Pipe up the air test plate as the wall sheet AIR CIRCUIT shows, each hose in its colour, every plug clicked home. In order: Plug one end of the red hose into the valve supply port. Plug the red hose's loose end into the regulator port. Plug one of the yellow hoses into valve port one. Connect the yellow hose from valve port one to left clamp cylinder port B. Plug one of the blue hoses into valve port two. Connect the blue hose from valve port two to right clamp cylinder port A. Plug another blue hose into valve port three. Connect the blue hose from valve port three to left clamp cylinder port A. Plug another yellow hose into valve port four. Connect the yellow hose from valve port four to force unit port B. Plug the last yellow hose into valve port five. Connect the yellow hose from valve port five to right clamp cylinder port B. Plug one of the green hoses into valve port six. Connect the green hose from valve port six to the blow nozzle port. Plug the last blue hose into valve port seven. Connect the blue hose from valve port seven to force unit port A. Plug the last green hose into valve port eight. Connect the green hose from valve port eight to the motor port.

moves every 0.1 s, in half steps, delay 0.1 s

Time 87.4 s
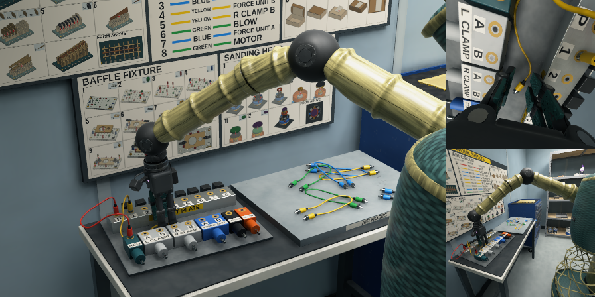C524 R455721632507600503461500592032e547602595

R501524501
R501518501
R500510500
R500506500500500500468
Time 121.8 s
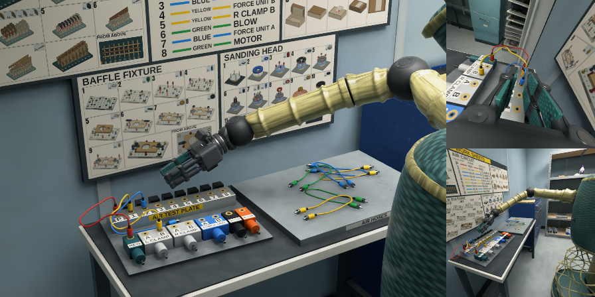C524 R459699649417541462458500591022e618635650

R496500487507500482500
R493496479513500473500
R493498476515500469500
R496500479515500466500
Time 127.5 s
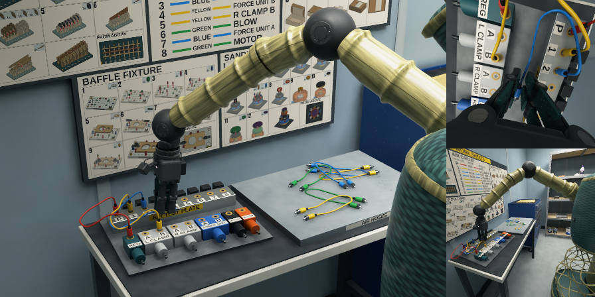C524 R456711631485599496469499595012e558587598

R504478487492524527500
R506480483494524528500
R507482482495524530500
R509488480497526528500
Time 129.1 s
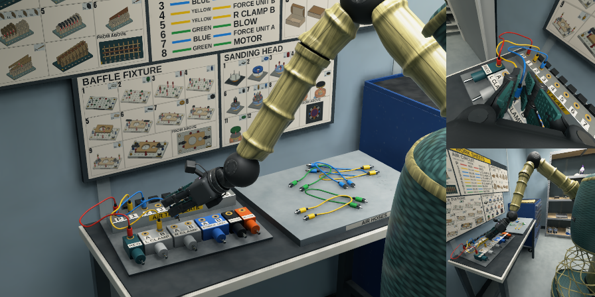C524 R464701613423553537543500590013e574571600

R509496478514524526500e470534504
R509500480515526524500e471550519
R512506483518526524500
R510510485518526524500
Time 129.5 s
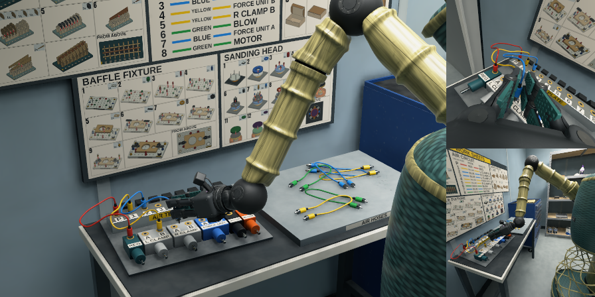C524 R467701609424534556559499580013e567579602

R509512483519524523500e449564499
R507516493519522520500e461576518
R507518504517522517500e464574515
R500518514514518514500
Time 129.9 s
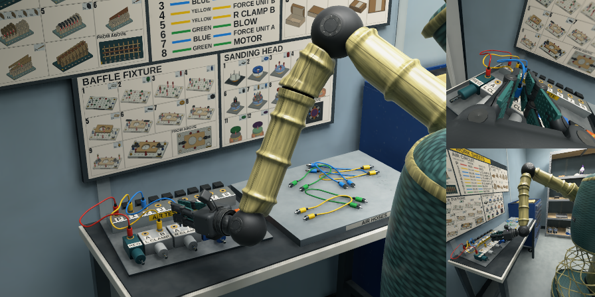C524 R469704608432515572573500569013e558593603

R493514518511512512500
R488512525507508507500
R485508531504504504500
R482506528
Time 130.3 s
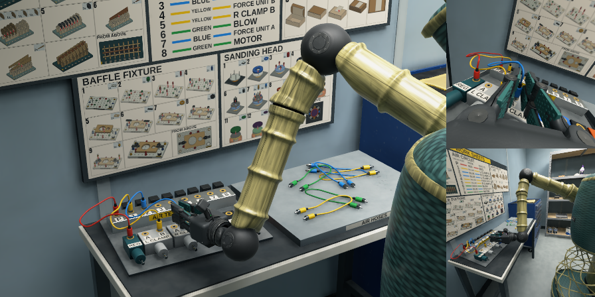C524 R467707613436506577577500564013e555600604

R484504521
R490502515e499502499
R493502510500500500500
hold
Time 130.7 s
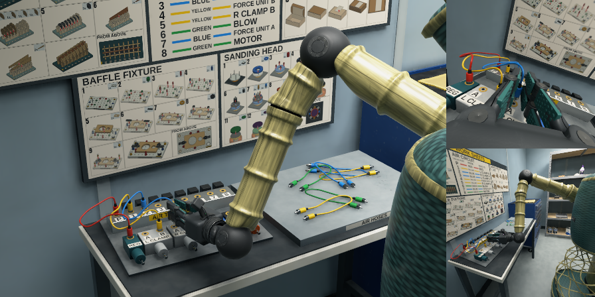C524 R464707617436506577577500564013e554602604

hold
hold
R501504501
R503510503
R501514501
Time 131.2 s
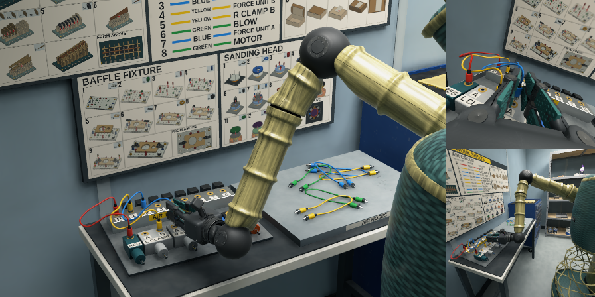C524 R464708617436506577577500564013e554602604

R500514500
R500512500e500516508
R500514500e505520517
R500516500e509528524
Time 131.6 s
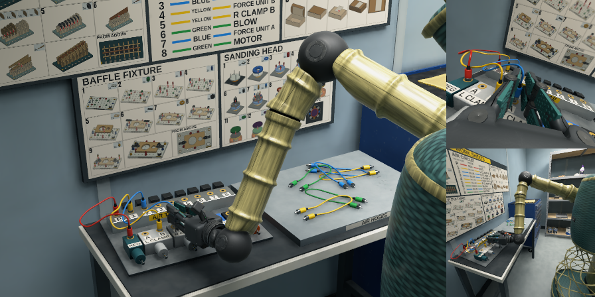C524 R464710617436505577577500564013e554606606

R500518500e509530524
R500522500
R500526500
hold
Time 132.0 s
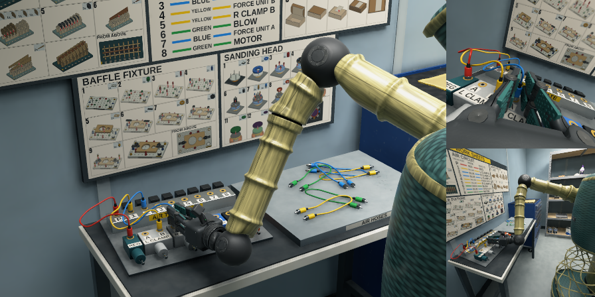C524 R464712617436504577577500564013e555610609

hold
R501508501
R501500501
R500496500
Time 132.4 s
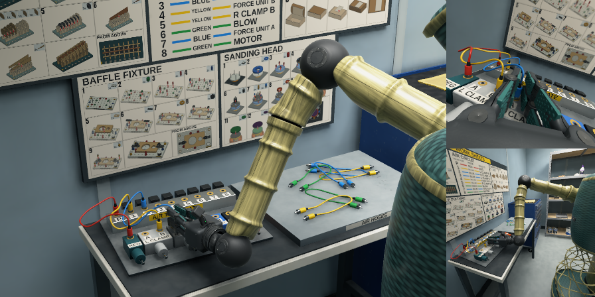C524 R464712617436504577577500564013e556609609

R500494500
hold
hold
R501498499
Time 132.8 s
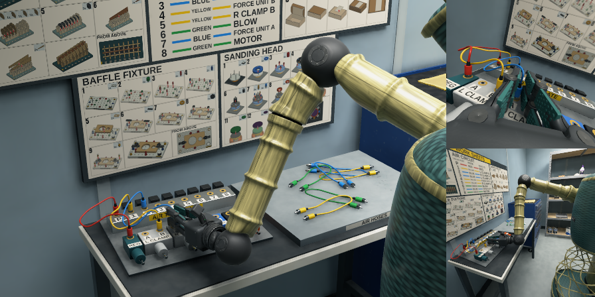C524 R464712617436506577577500564012e556609610

R501500499501500501512
hold
hold
hold
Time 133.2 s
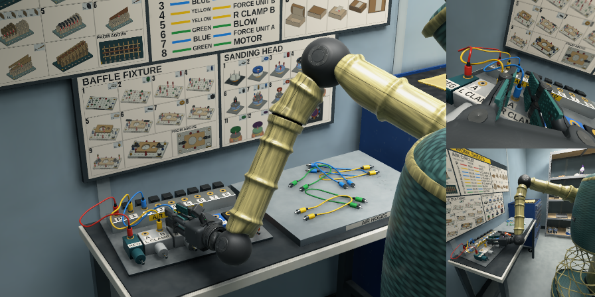C524 R464712617436506577577500564025e556609610

hold
R504500496
R510496490
R514486483
R519474476
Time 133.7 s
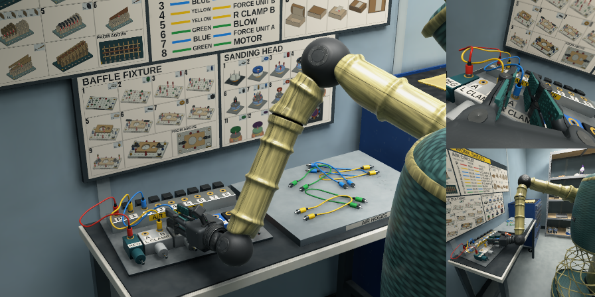C524 R466712616436506577577500564025e557608610

R527462476499498499500e517460497
R537454481496496496500e532442502
R550446494493492493500e556428512
R558446511487490490495e580422526
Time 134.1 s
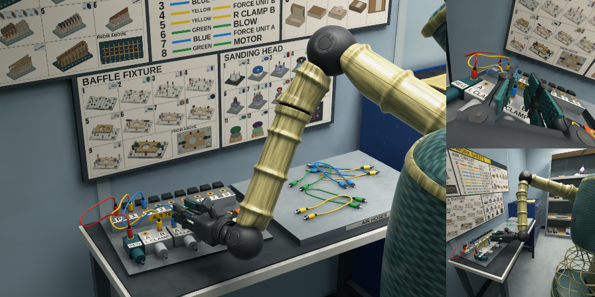C524 R473703611435509575575500566025e564596611

R569452528483486488500e605418535
R576460538480484488495e625420541
R581464544479484487500e641428542
R584466547478484488500e651436538
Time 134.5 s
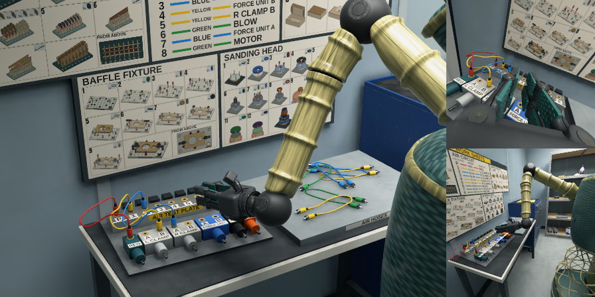C524 R488693617429523566568502573016e589579619

R584470547478486488497e655446534
R584474547476488490500e658458528
R585480548478488491500e658470523
R588488548476490492500e654482518
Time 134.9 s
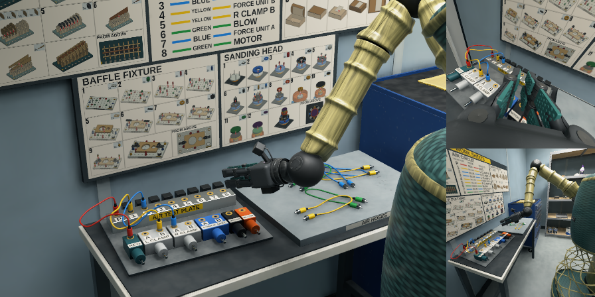C524 R506687628425539553561510579013e623570625

R590498550476492492500e647494514
R588504551475494491500
R590506550475498488500
R590506550475502488500e599482479
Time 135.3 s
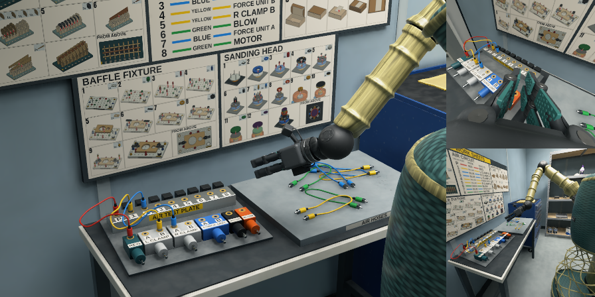C524 R526687638425552541558521579013e653570627

R588508548475506485500e569466465
R587508550476510481500e536448451
R587508550478514480500e505434442
R588508551476518478500e480426436
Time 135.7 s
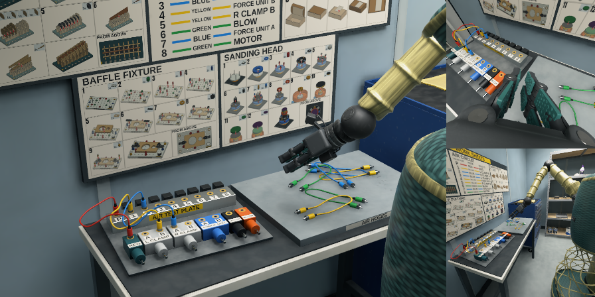C524 R545689649433567533564528572013e665561618

R587510550478518477500
R585510551479518476500
R583514548478518474500
R578520544479518473500
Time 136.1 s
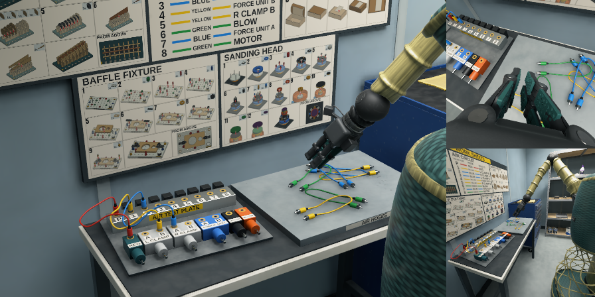C524 R564692659448581528576529558013e656548607

R571524542479516473500
R566528539481514471500
R560530534479514470500
R555530531479514470500
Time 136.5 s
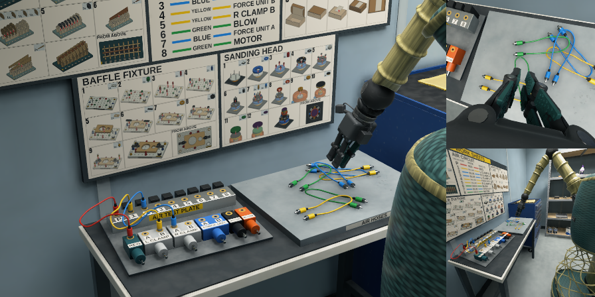C524 R580697668468593518587521545013e631544601

R549528528481510469500e346524484
R543526525482508470500e345538486
R532528519485508473500e360548490
R525530515489506477500e390550501
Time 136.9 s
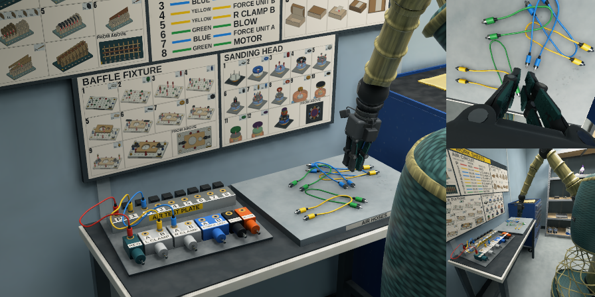C524 R591703673489599505593509536013e602551599

R518530510492504483500e428542509
R511528509496502487500
R506524503
R500514500
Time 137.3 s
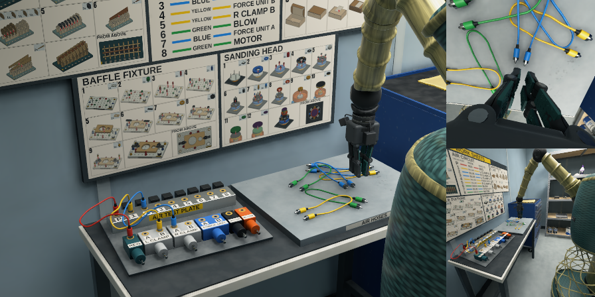C524 R594710675500600500594500533013e591558601

R500506500500500500500
R500502500
hold
hold
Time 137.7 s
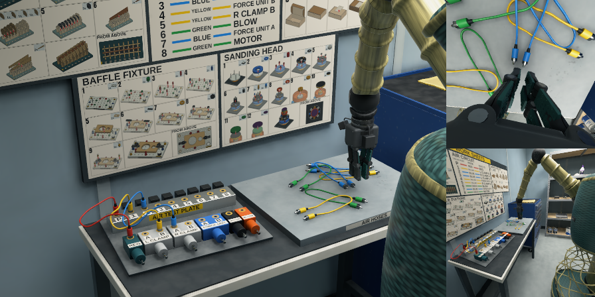C524 R594711675500600500594500533013e591559601

R501508501
R504522501500498500500
R504536501500496500500
R501542501500496500500
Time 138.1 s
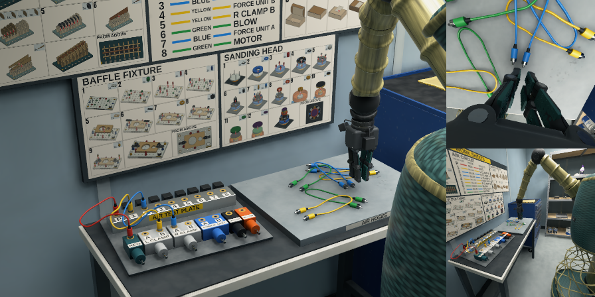C524 R595714676500600500594500534013e591562604

R500540500
R500534500
R501524499
R501512499
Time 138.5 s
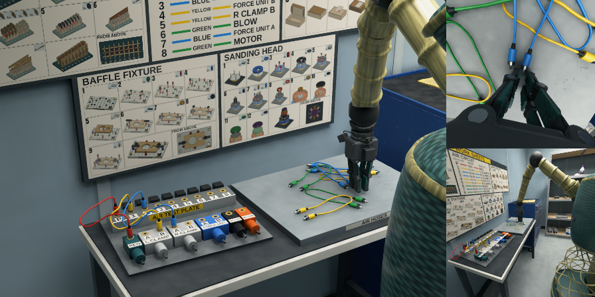C524 R595723676500600499594500535013e591566609

R499504499
hold
hold
R500502500500500500494
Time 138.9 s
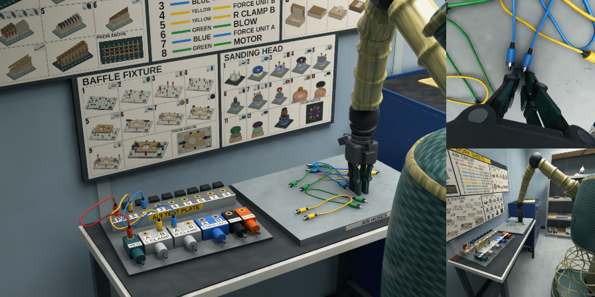C524 R595723676500600500594500535012e591566609

R500502500500500500494
R500502500500500500494
hold
R499500499
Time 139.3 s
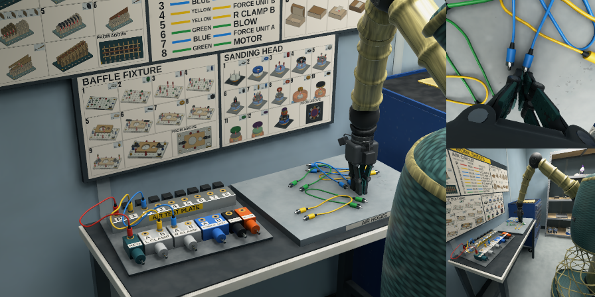C524 R595724676500600500594500535004e591566609

hold
hold
hold
hold
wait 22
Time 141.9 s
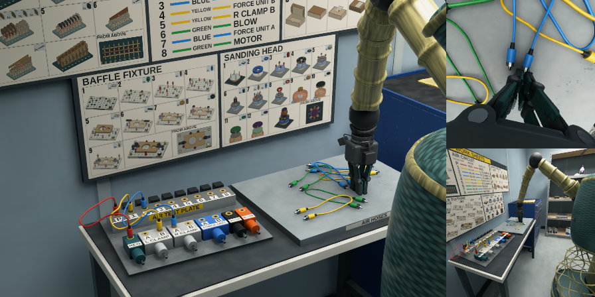C524 R595724676500600500594500535004e591566609

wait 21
R503498497
R506494492
R513492488
R519494482
R526498481
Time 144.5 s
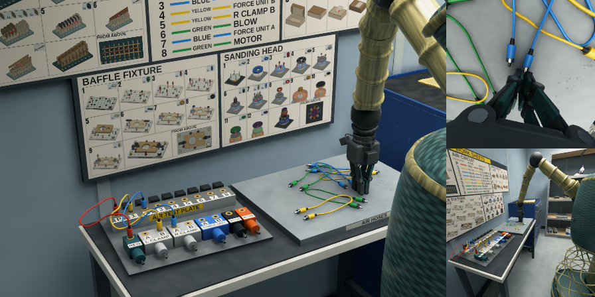C524 R597723674500600500594500535004e593564608

R529500481e524488502
R522500485e521492502
R514500489e513496502
R506500494499500499500e503498500
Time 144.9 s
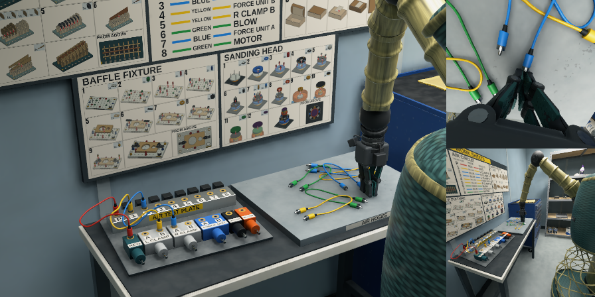C524 R602723670500600500594500535004e597562609

Re499500501
hold
hold
hold
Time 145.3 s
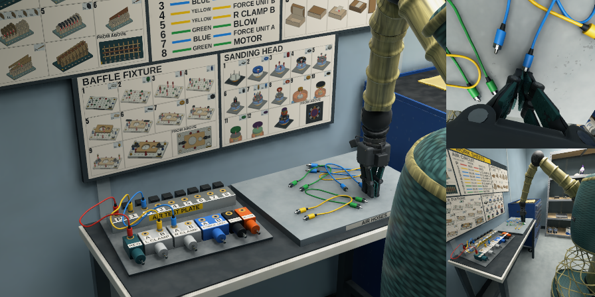C524 R603723670500600500594500535004e597562609

R500500500500500500518
hold
hold
hold
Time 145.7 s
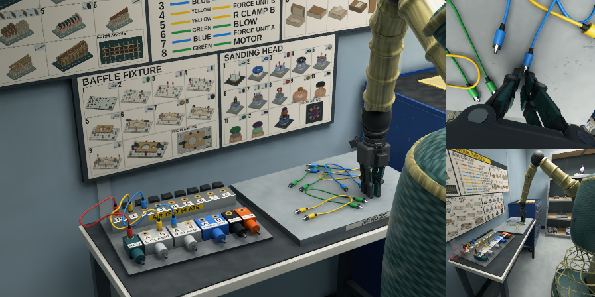C524 R603723670500600500594500535024e597562609

R499498499
R499494499
R500488500
R500480503
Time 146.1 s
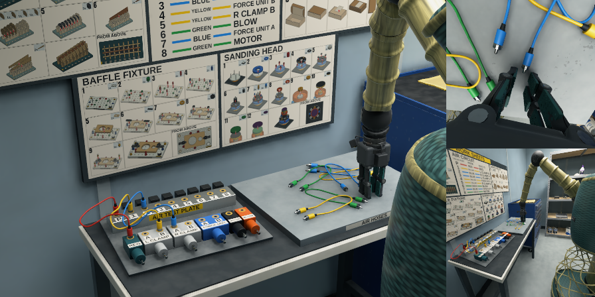C524 R603722670500600500594500535024e597562608

R496474507499500501505
R491466514497502500500
R490462521496502499500
R487464527493500498500
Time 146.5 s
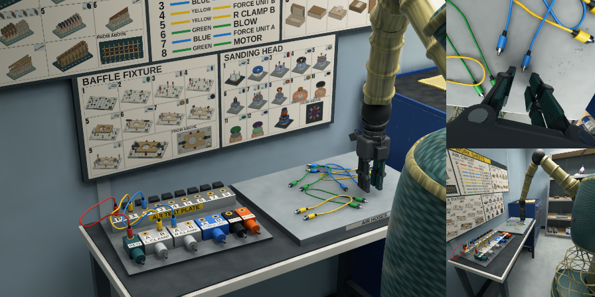C524 R602716672500600498594500534029e595560605

R484470532493500498500
R482480539494500497500
R481490538497498497503
R482498534499498499503
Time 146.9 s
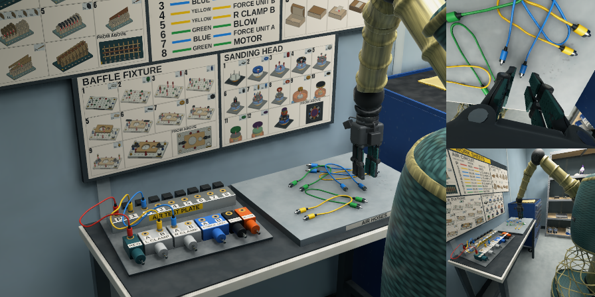C524 R598710680502600494594500535029e591563605

R488500528
R493502521
R493502513
hold
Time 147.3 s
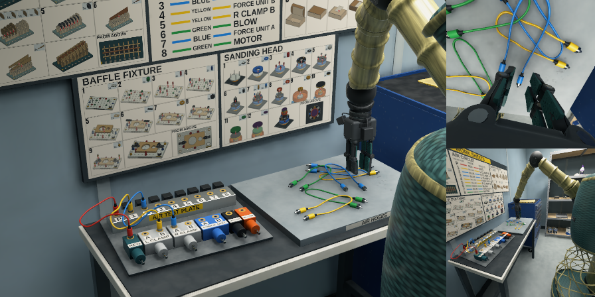C524 R596711685502600493594500535032e590566608

hold
hold
R503508503
R504520504
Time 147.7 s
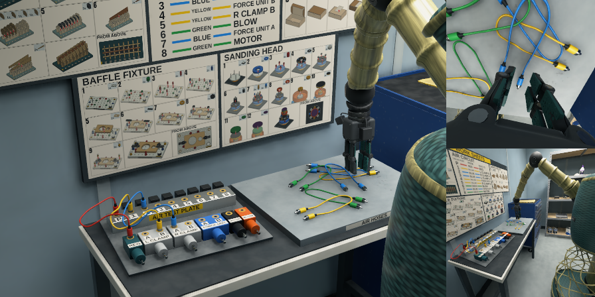C524 R595711686502600494594500535032e590566608

R504534501
R504542499
R503544497
R500538497e502522520
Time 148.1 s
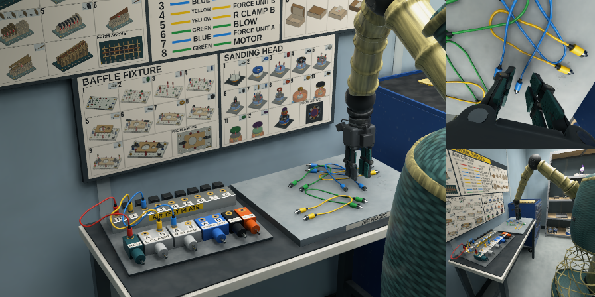C524 R596719686502600493594500535032e590571612

R500526497e504514513
R500514497e501508507
Re500504503
R500506500499500499497
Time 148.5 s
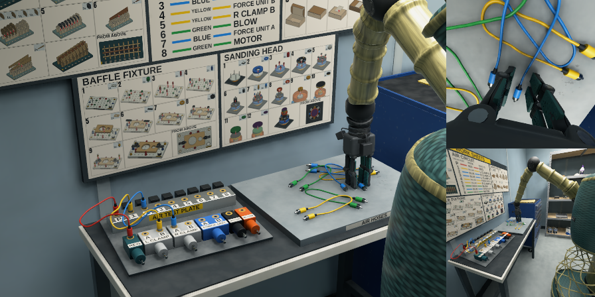C524 R596723686502600494594500535032e590573614

R501506499499500499490
R501506499499500499490
R503506500499500499477
hold
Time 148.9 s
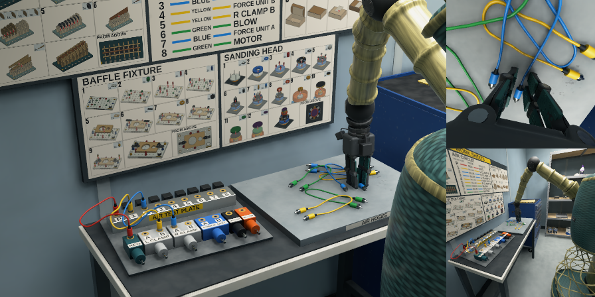C524 R596723686502600494593500536019e590573614

hold
R501504499
hold
hold
hold
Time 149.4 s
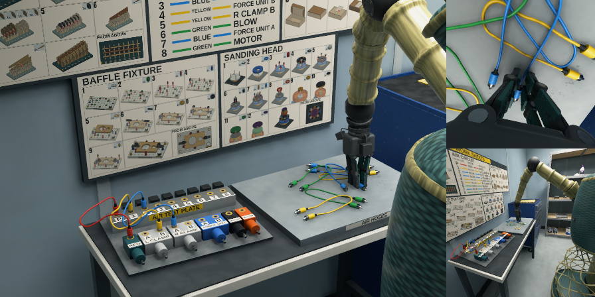C524 R596723686502600494593500536012e590573614

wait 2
R501500499
R501496499
R501488499500500500500
R503476497500498503500
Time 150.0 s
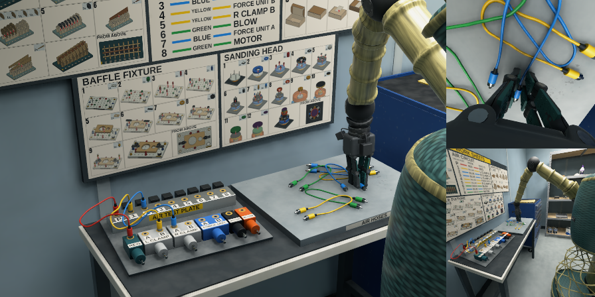C524 R596722686503600494593500535012e589572613

R507464496501496504500
R510456496500496506500
R511448495501494507500e544456485
R513440493503490509500
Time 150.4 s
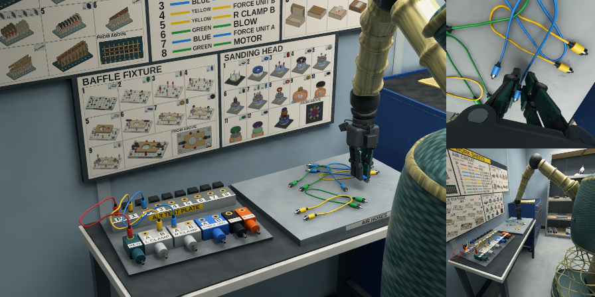C524 R598713685499600494592503539012e596564610

R517428492503488511500
R520420489503488514500
R523410489504484516500
R524404488505482517500
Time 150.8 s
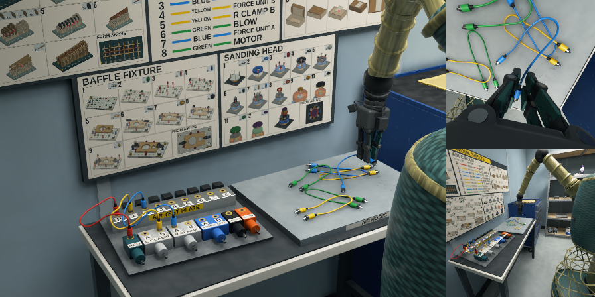C524 R603696683489599497587511548012e612551603

R523402486505480520500e611438457
R520402486507480521500e621444456
R516406488508478523500
R507408487507476524500
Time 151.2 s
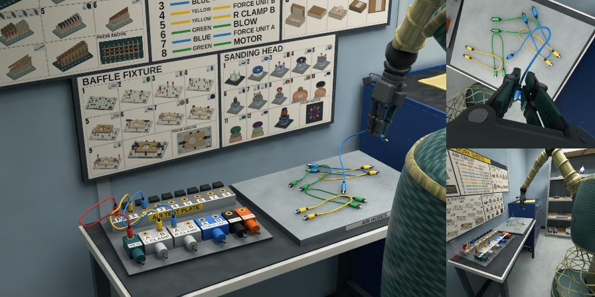C524 R607675680474596500576521562012e636538593

R497414486507476524500
R489420486508476523500
R479426487509474521500
R469430488511474523500e588500479
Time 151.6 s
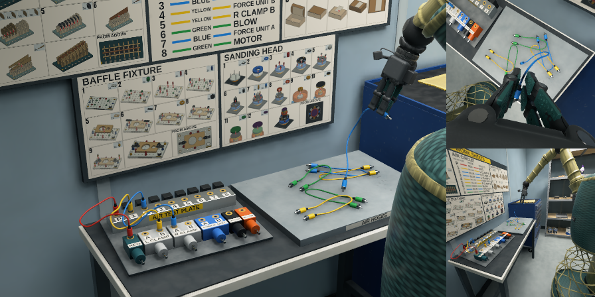C524 R605657677458591500558527577012e657534585

R458440488509474521500e581508492
R448448489509472521500e568512501
R434456489511470520500
R425464486511472520500
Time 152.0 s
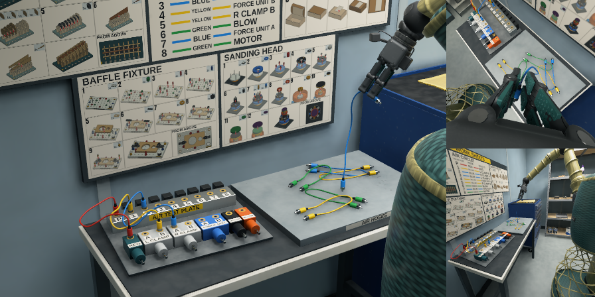C524 R594646675445583496536528589012e670536584

R420472486511472520500
R417476486511472520500
R414484488511472520500
R411488486511472520500e522540551
